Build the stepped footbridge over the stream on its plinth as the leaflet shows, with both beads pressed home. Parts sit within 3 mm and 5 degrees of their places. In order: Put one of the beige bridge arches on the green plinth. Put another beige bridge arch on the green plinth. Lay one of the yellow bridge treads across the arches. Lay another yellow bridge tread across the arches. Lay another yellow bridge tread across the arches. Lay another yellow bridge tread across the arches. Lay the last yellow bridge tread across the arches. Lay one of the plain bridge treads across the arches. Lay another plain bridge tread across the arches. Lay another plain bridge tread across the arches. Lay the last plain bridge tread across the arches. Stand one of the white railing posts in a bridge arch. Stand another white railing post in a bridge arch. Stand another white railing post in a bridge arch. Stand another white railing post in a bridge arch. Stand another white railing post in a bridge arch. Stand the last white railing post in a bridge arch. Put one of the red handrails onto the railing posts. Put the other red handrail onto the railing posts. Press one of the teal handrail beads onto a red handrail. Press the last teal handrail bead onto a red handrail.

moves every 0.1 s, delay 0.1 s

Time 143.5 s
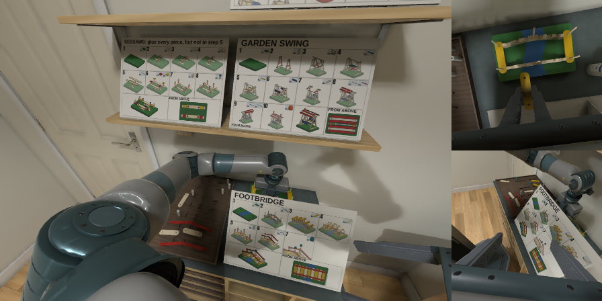C535 R566597283447571547567500574113e644595194 L554660369503599512597500477021e470600367 E542536

L542499494
L533499499
L522500507
L513501517
L509501530
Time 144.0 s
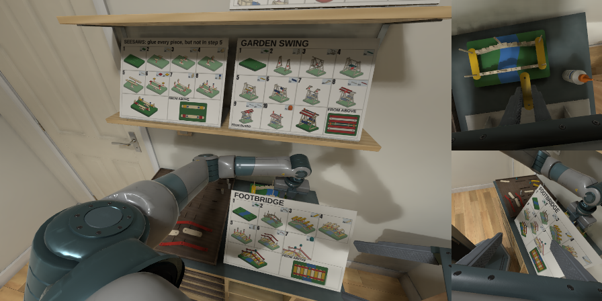C535 R566597282447571547567500574113e644595194 L569660368503599513597500477021e483600365 E542536

L509502539
L508504540
L507506534
L505506526
L503506520
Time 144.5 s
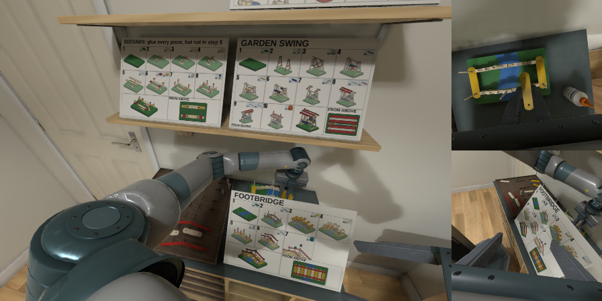C535 R566597282447571547567500574113e644595194 L572662381503599512597500477021e486597365 E542536

L501506515
L500506511
L500504507
hold
hold
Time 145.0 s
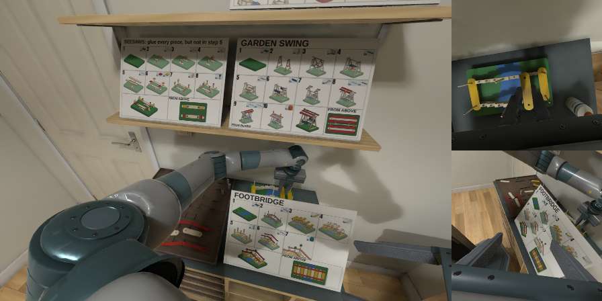C535 R566597282447571547567500574113e644595194 L574664388503599513597500477021e487597365 E542536

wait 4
L498499500
hold
hold
L498499499
hold
hold
hold
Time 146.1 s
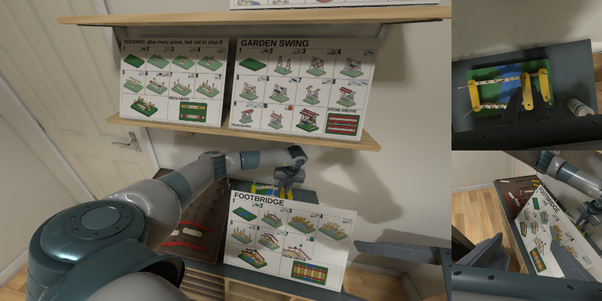C535 R566597282447571547567500574113e644595194 L573665388503599513597500477021e487597365 E542536

L499502500
L498504500
hold
hold
hold
L499499500
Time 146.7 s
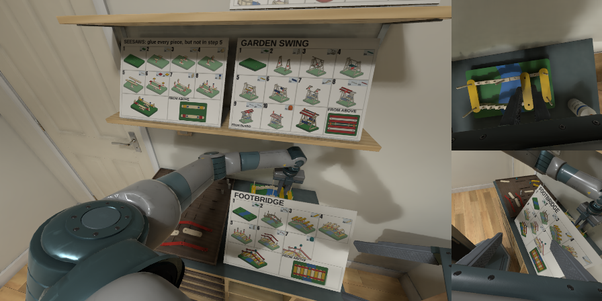C535 R566597282447571547567500574113e644595194 L573666388503599513597500477021e487598365 E542536

hold
hold
L500499500500499500500
L501499500
hold
L500499500
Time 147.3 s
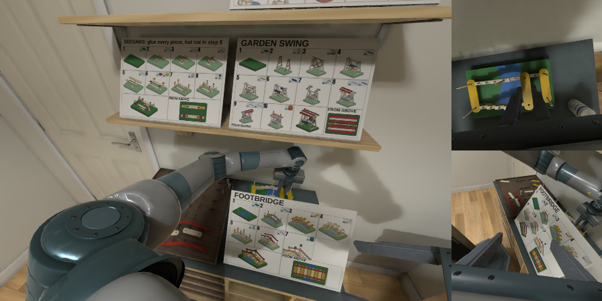C535 R566597282447571547567500574113e644595194 L573666388503599513598500478021e487597365 E542536

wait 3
L499500500
hold
L499501500
hold
L499501499
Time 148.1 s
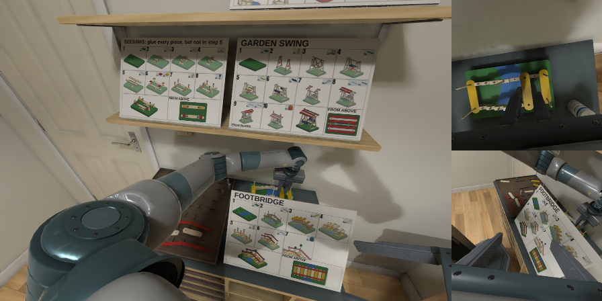C535 R566597282447571547567500574113e644595194 L573666389503599513598500478021e487598365 E542536

L499501499
L499502499
L499502499
L499502499
hold
